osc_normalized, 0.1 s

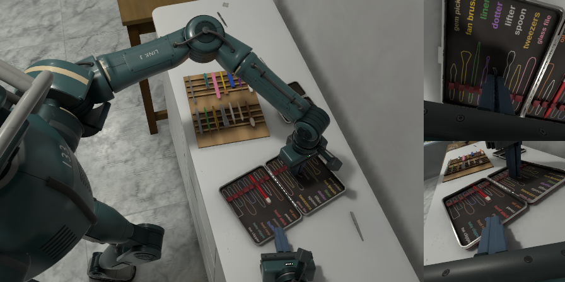R 536 100 818, -19 90 -39, 98 21 1, 0. L 569 287 807, 2 -1 -100, -76 -65 -1, 4. Base. Camera 422 -244 1747, -8 52 -85, 99 16 1

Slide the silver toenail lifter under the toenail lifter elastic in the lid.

[0.000, 0.000, 0.000, 0.000, 0.000, 0.000, 1.00, -0.003, 0.003, 0.002, 0.000, 0.000, 0.000, 1.00, 0.000, 0.000, 0.000]
